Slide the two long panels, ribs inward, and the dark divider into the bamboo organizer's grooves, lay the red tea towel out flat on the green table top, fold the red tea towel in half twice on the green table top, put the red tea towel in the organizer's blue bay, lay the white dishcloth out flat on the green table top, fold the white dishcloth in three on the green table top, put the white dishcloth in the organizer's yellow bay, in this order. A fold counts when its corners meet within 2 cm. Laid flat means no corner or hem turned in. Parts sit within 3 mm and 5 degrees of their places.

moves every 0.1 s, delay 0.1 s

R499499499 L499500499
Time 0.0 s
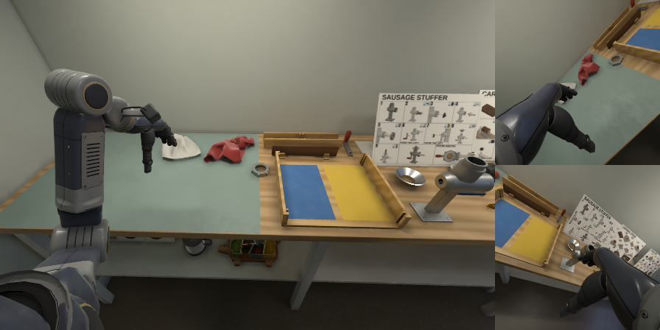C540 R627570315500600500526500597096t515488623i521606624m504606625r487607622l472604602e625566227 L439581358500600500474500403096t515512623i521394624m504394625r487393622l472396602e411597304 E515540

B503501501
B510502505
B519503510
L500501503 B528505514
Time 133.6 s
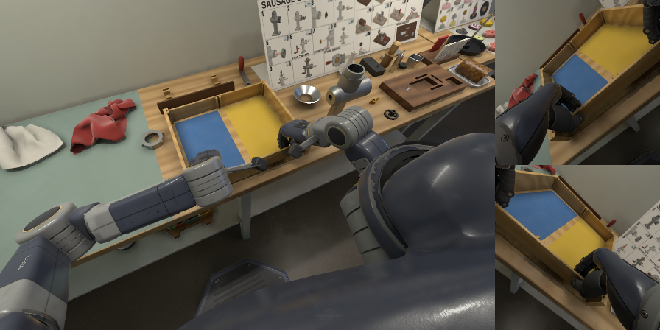C558 R527625341498600502446497584000t516541623i521557625m504555624r487553621l473554609e593605267 L476625318500600502529502404000t515460624i521444625m505446624r488448621l472446610e411595271 E475558

R500503498 L499502499
hold
hold
R500504498e503498500 L499504499
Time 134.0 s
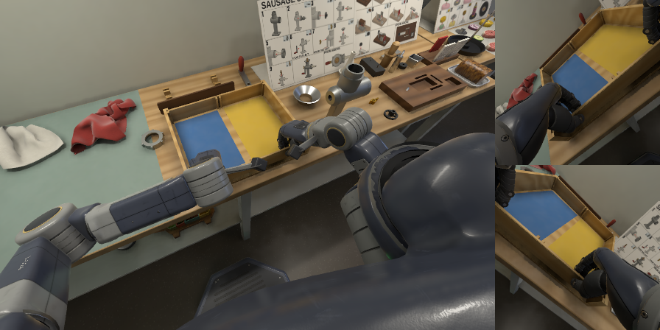C558 R527625341498600502446497584000t516541623i521557625m504555624r487553621l473554609e593605267 L476625318500600503529502404000t515460624i521444625m505446624r488448621l472446610e411595272 E475558

R500505498 L499505499
L499506499500500500500
R500506499e502498500 L499507499
hold
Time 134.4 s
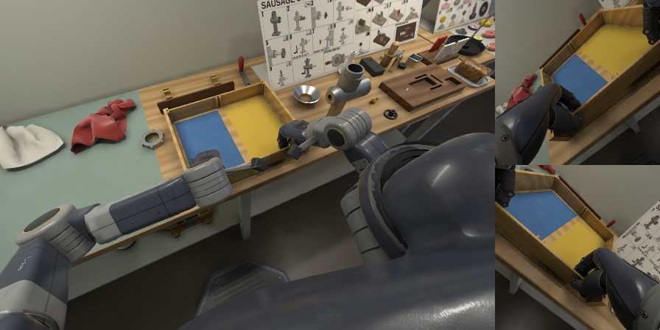C558 R527626342498600502446497584000t516541623i521557625m504555624r487552621l473554609e594604268 L476625319500600504529503404000t515460624i521444625m505446624r488448621l472446610e410596272 E475558

hold
R500505499t499518492i499487495m501493497r501496498 L499506499t501480492i499513495m500505498r500502499
R500503499t500506498i500495499m500498499r500499499 L499504499t500493497i500504498m500502499r500501500
R500501498t500499500i500501500m500501500r500501500l500501500 L499502499t500501500i500499500m500499500r500499500l500499500
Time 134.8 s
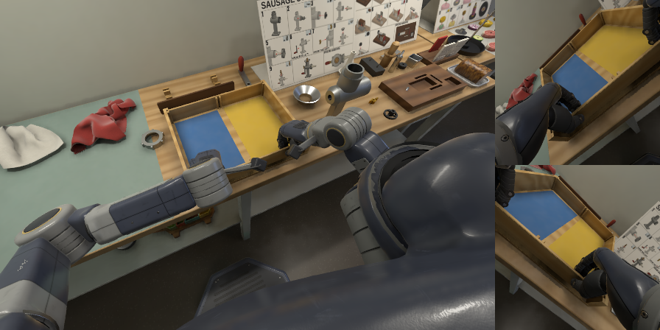C558 R527625342498600502446497584001t516540623i521557625m504555624r487553621l473554609e594603268 L476625318500600503529503404001t515461624i520444625m505446624r488448621l472446610e410596272 E475558

R499499498 L499500499
R499498498t500499500i500501500m500502500r500502500l500503500 L499498499t500501500i500498500m500498500r500498500l500498500
R500497498t500498500i500502500m500503500r500503500l500504500 L500497498t500502500i500497500m500497500r500497500l500496500
R500497498t500491500i500508500m500509500r500508499l500509500 Lt500508499i500492500m500492500r500489500l500492500
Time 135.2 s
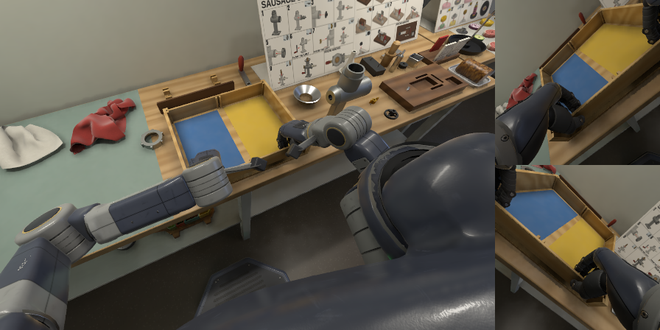C558 R527625341498600501446498584005t515538624i521560626m504558624r487555621l473557609e594603268 L476624318500600503529502404006t515463624i521442625m505443624r488446621l472443610e411595271 E475558

Rt500486501i500513500m500511501r500513500l500511500 Lt500513500i500488501m500488501l500489500
Ri500509500r500512501l501509500 Lt500510500i500491500r500491500
Ri500503500l500508500 Li500496500m499494501r500492500l501492500
Ll500494500
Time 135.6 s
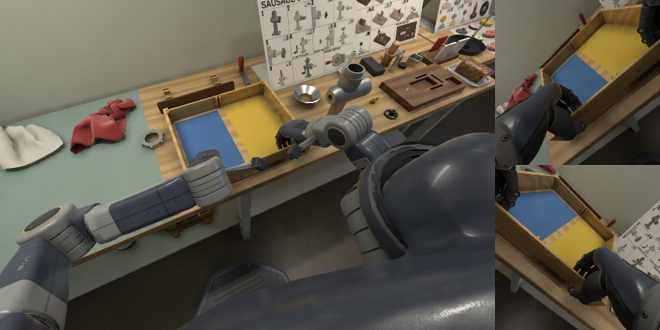C558 R527625341498600501446498584029t515525624i521570625m504568625r487569622l473568609e594603268 L476624318500600503529503404028t515475624i521431625m505432625r488434621l473432610e411595271 E475558

hold
R500497498 L499497499
R500494498m500501500l500501500 L500494499
R500488499 L500488499
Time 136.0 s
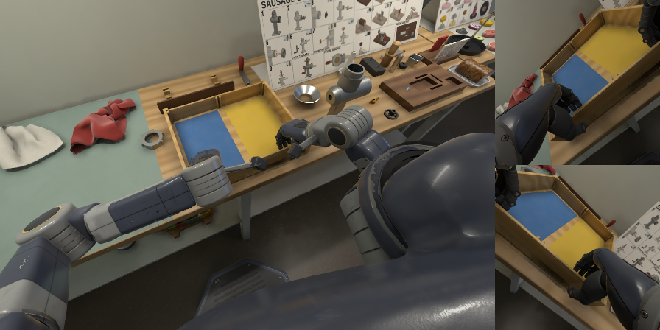C558 R527624341498600501446498584030t515524624i521569625m504569625r487569622l473571609e595603268 L476623318500600503529503404029t515475624i521431625m504431625r488430621l472428610e411595272 E475558

R500481499 L500481498e501490508
R499476499 L498477498
R499475500 L495475497
R499478501t500499500i500501500r500501500 L488476494500501500500t500503500i500497500m500497500r500497500l500497500
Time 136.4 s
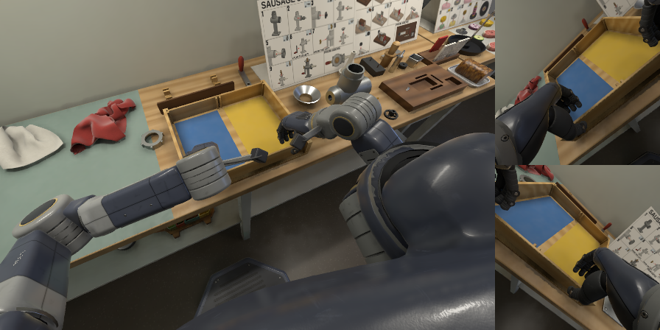C558 R527614341498600501446498584030t515524624i521569625m504569625r487569622l473572609e597599275 L475614317500600503529503404029t515475624i521431625m504431625r488430621l472428610e411591275 E475558

R497482503501500501500 L478479490502502500500
R496485505502500501500m500501500r500502500l500501500 L468481488503503501500t500507500i500494500m500494500r500494500l500494500e472495484
R495487506502500501500 L462483485503504501500m500495500
R495489507503500501500t500499500i500501500m500502500l500502500 L458485483503504501500t500507500i500493500m500493500r500493500l500493499e464498468
